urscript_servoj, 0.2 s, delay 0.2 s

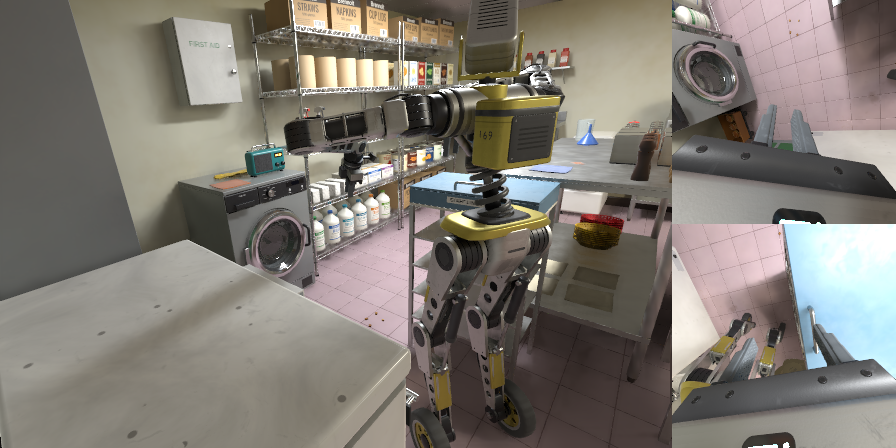R joints 112 45 -105 126 100 -79 50, 351 -136 1054, 7 5 -100, 48 -88 -1, 78. L joints 72 72 -90 127 53 -67 -29, 418 270 939, 42 -1 -91, -91 3 -42, 22. Torso joints 463. Base. Camera -746 714 1266, 89 -29 -34, -33 -94 -6
servoj([1.9604, 0.7932, -1.8287, 2.2032, 1.7478, -1.3758, 0.8689]) # right
rq_move(73) # right
servoj([1.2602, 1.2489, -1.5663, 2.2133, 0.9298, -1.1661, -0.5075]) # left
rq_move(205) # left
set_torso([0.463])
set_base([0.000, 0.000, 0.0000])

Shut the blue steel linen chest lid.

servoj([1.9869, 0.6647, -1.8046, 2.1305, 1.8276, -1.3857, 0.9146]) # right
servoj([1.2610, 1.2493, -1.5658, 2.2134, 0.9315, -1.1661, -0.5085]) # left
set_base([0.000, 0.000, 0.0005])
